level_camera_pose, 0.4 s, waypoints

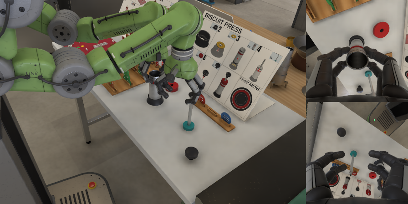R 80 539 656, 0 100 0, -91 0 41, 52, tips 19 -34 133, 18 34 134, -18 34 133, -18 -34 133. L 10 619 872, 2 100 0, 96 -2 28, 29, tips 20 22 145, 18 -23 144, -18 -21 144, -18 22 144. Base. Camera 735, 0 65 76, 100 0 0
R520635414500600500409500541052t500500500i500500500m500500500r500500500 L502655468502600500596498528029t500500500i500500500m500500500r500500500 B500500500

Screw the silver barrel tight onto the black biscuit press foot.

R521635414500600500409500541052 L502659468500600500587499450014t498475489i500537483m500536483r500463483
